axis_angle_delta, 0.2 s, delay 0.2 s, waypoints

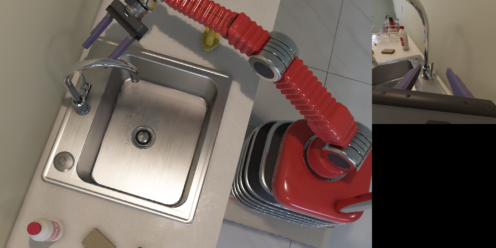R 847 -29 1088, 46 81 -37, 85 -52 -7, 80. Camera 488 439 2299, 3 -27 -96, -96 -28 5

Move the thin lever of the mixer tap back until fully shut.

position: -1.7 -3.1 2.6; rotation: -0.27 -0.76 0.59 1.9; gripper: 8.2
